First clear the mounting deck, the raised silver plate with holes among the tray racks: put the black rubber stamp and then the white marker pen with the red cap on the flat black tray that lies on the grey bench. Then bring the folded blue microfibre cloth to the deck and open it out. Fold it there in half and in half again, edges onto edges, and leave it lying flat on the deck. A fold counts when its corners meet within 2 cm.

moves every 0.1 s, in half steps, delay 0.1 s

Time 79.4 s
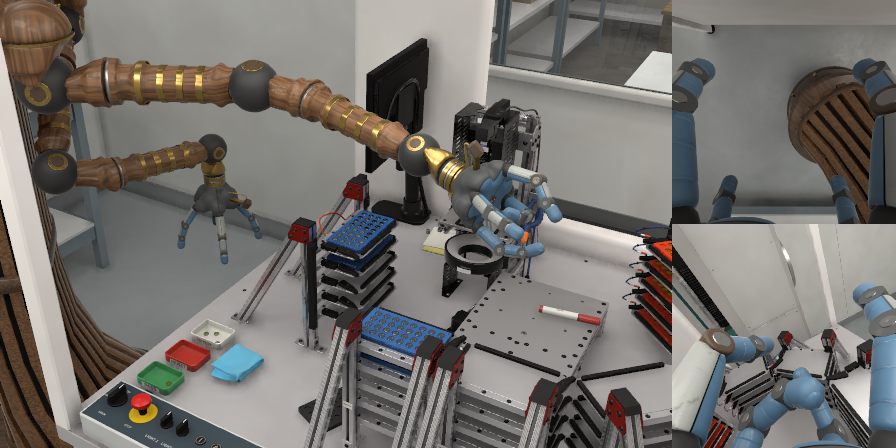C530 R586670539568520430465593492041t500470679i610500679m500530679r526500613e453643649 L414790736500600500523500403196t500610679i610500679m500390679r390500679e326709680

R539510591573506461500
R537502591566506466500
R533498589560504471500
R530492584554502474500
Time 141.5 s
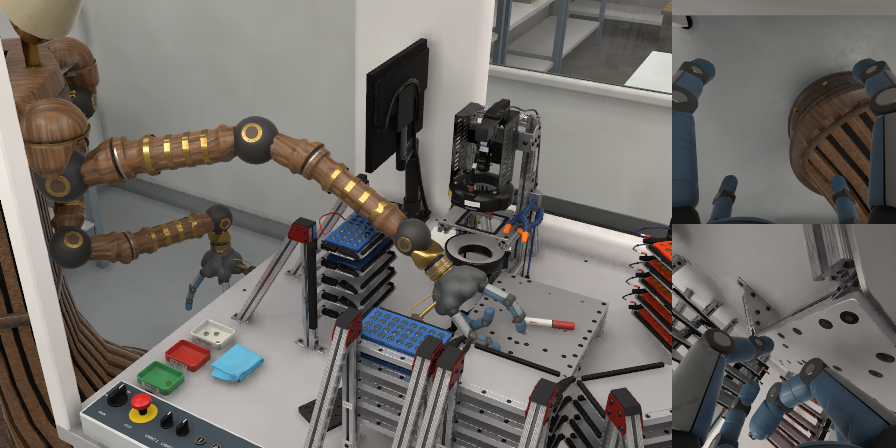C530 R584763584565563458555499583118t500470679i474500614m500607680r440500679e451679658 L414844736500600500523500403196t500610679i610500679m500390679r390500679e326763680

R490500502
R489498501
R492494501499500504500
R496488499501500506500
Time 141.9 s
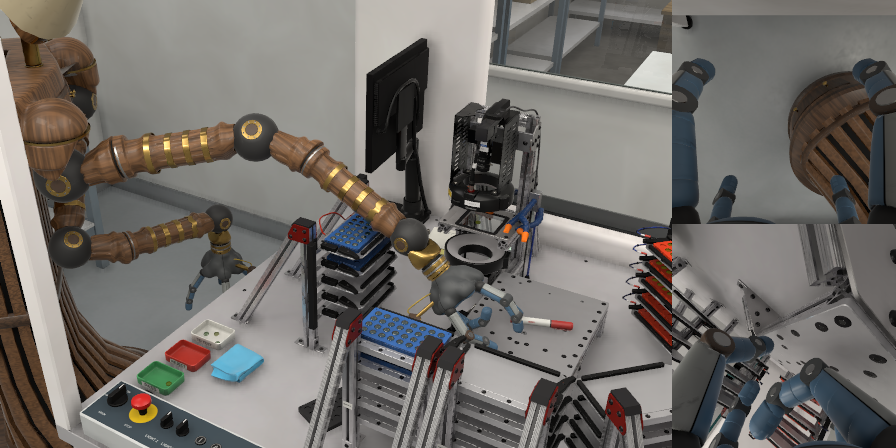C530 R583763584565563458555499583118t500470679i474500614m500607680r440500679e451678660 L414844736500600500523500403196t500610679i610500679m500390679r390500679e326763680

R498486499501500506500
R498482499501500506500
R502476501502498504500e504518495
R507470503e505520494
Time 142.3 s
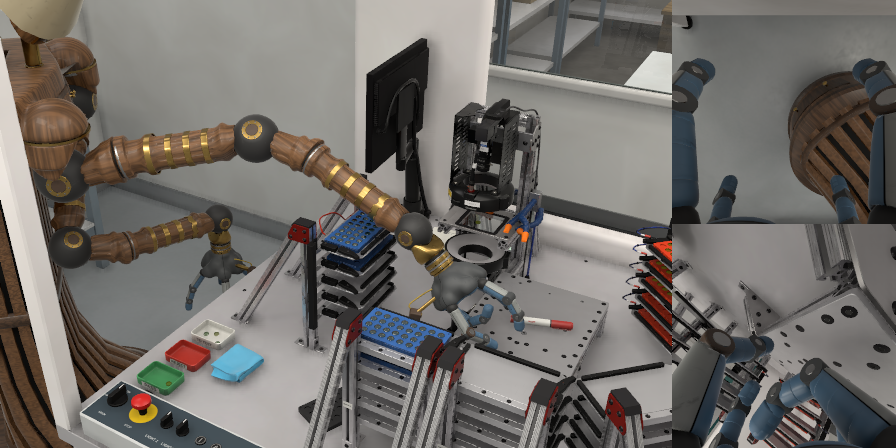C530 R583760583562567459555500583117t500470679i474500614m504606680r440500679e451679660 L414844736500600500523500403196t500610679i610500679m500390679r390500679e326763680

R511470506
R510474503
R504482501
R499492502500500500500
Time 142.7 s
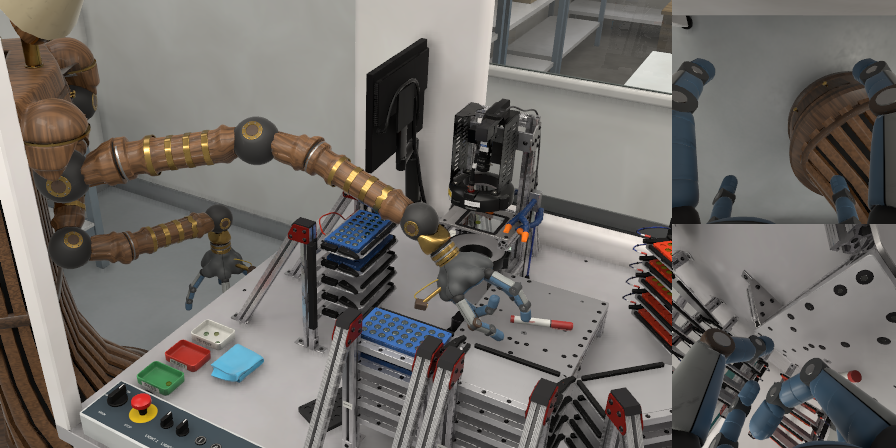C530 R585755584562567459555500584116t500470679i474500614m504606680r440500679e451680659 L414844736500600500523500403196t500610679i610500679m500390679r390500679e326763680

hold
hold
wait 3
R497498500
hold
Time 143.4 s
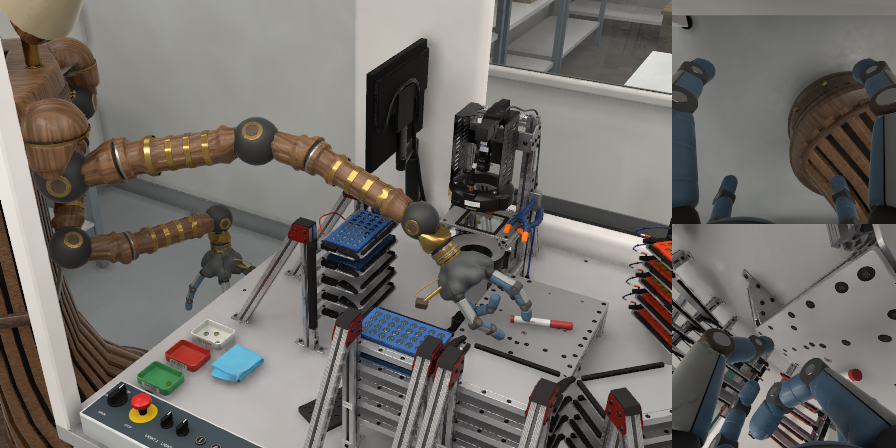C530 R586755584562567459555500584116t500470679i474500614m504606680r440500679e451680659 L414844736500600500523500403196t500610679i610500679m500390679r390500679e326763680

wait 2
Rm499500499
Rm497491503
Rm497491502
Rm498491502
Rm499491502
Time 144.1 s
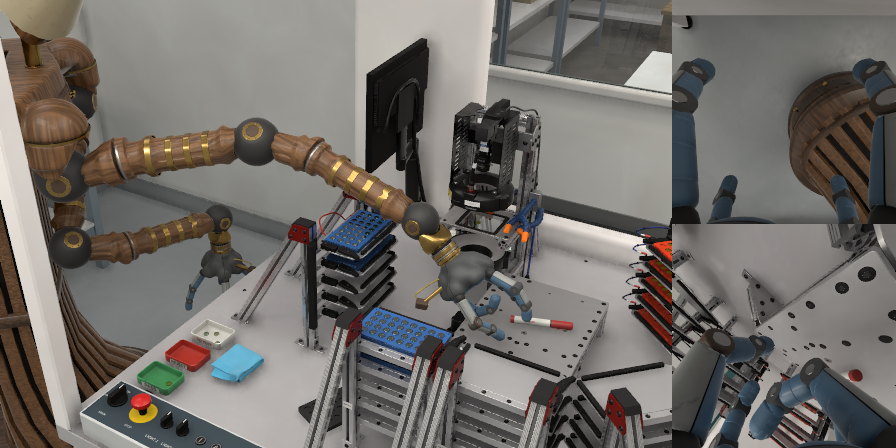C530 R586755584562567459555500584110t500470679i474500614m501600682r440500679e451680659 L414844736500600500523500403196t500610679i610500679m500390679r390500679e326763680

Rm499491502
Rm499491501
Rm500490501
Rm500490501
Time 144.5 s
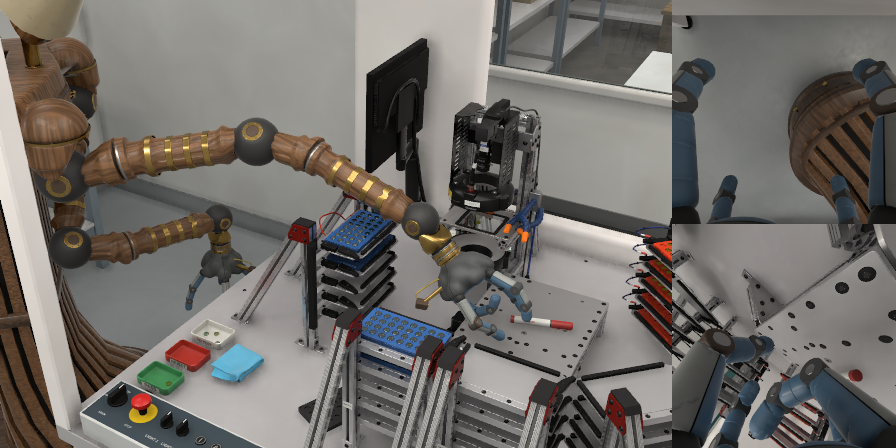C530 R586755584562567459555500584099t500470679i474500614m500589684r440500679e451680659 L414844736500600500523500403196t500610679i610500679m500390679r390500679e326763680

Rm500490501
Rm500490500
Rm500490500
R497496503m500491500
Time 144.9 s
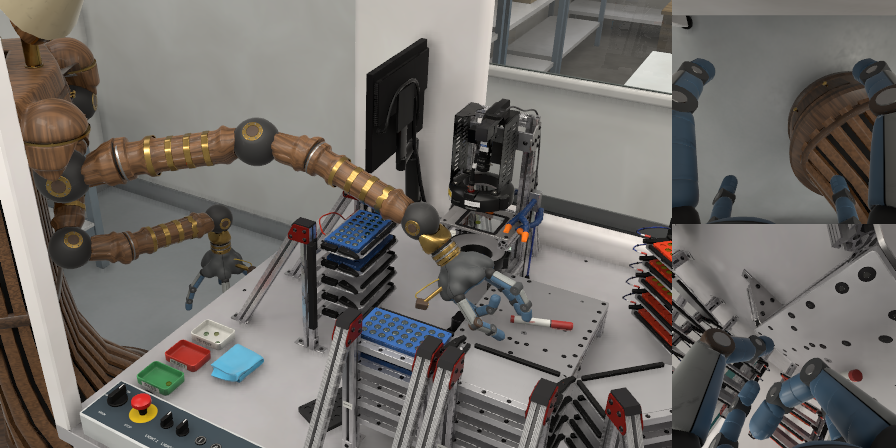C530 R586755584562567459555500584087t500470679i474500614m500577685r440500679e451680659 L414844736500600500523500403196t500610679i610500679m500390679r390500679e326763680

R504496511500496500500m500491500
R512498520500490500500m500491499
R514498524500488500500m500491499
R513500526502486501500m500491499e503520487
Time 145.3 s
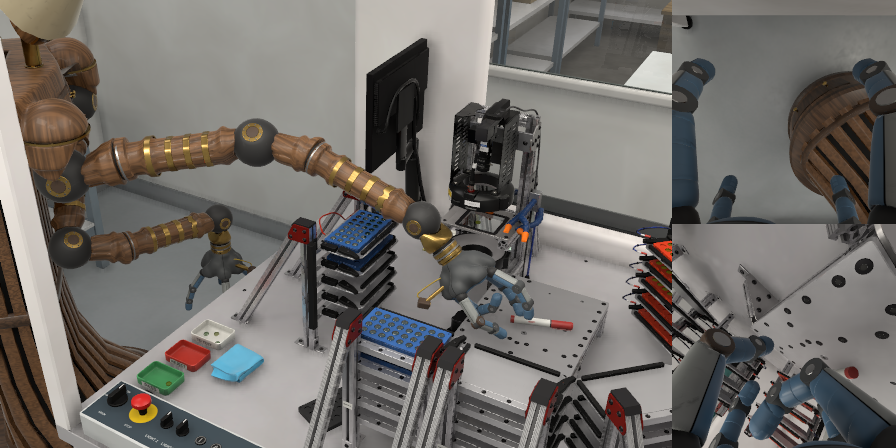C530 R587755586563568462552500586076t500470679i474500614m500565684r440500679e451681658 L414844736500600500523500403196t500610679i610500679m500390679r390500679e326763680

R513500526502486501500m500491499e503526490
R514500527500486500500m500491498e503526490
R514498524500488500500m500491498
R514500524500488500500m500492499
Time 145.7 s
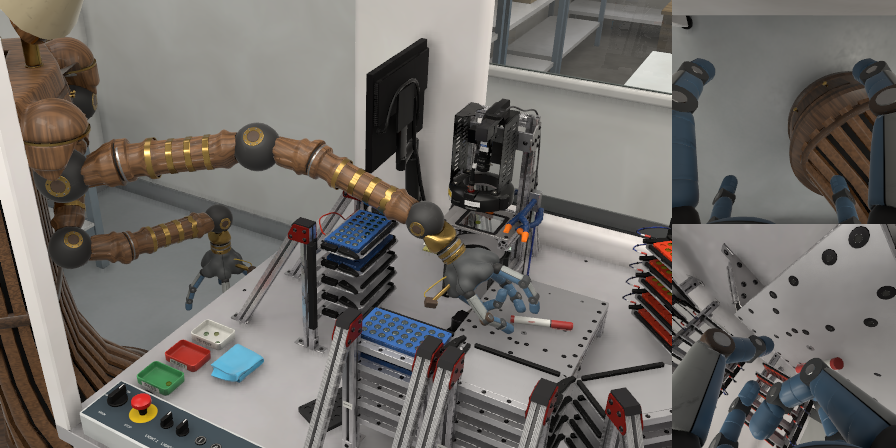C530 R591756592566568468543500590065t500470679i474500614m500554683r440500679e452683657 L414844736500600500523500403196t500610679i610500679m500390679r390500679e326763680

R514500524500486500500m500494499e505530481
R514498524500486500500m500494499
R513498526500488500500m500494499
R513498526501488498500m500495500
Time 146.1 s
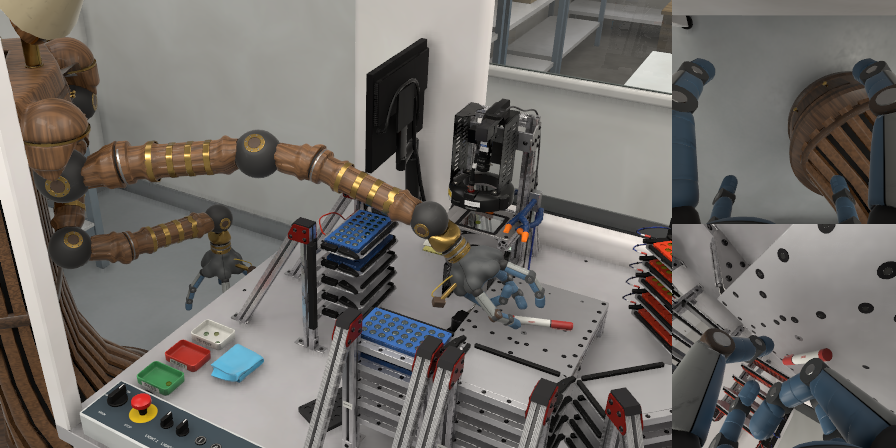C530 R595757597568569475534501594056t500470679i474500614m500546681r440500679e452686655 L414844736500600500523500403196t500610679i610500679m500390679r390500679e326763680

R514500524502486501500m500495500
R512500523502486501500m500495499e502540466
R511500522500488500500m500494499
R508500522501490498500m500494499
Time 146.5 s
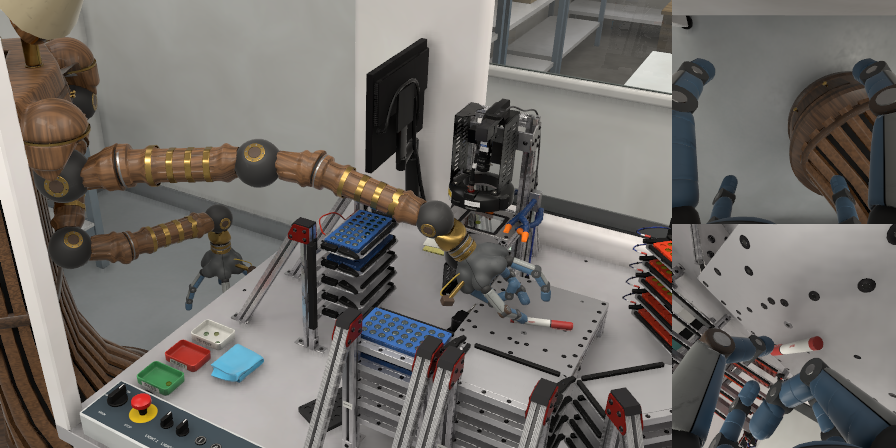C530 R599757602569570481526501597051t500470679i474500614m500540681r440500679e453690650 L414844736500600500523500403196t500610679i610500679m500390679r390500679e326763680

R503496513501494498500m500494499
Rm500494499
hold
hold
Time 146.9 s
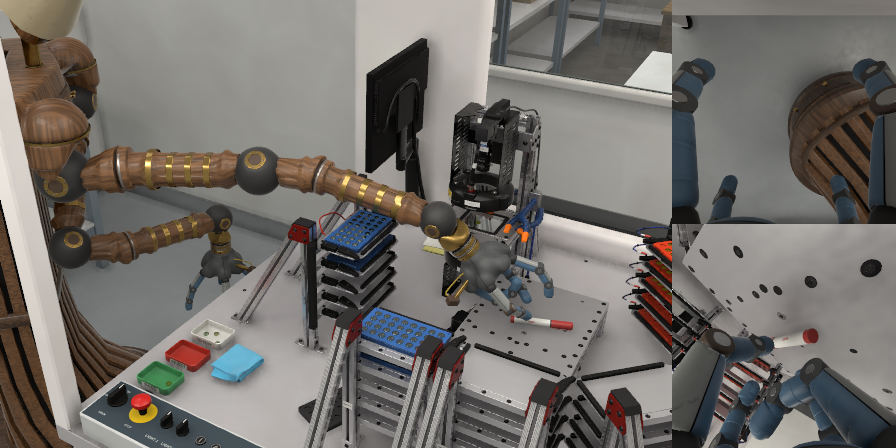C530 R601758606570570486520500598043t500470679i474500614m500532679r440500679e453693648 L414844736500600500523500403196t500610679i610500679m500390679r390500679e326763680

hold
R493496502
R490496502
hold
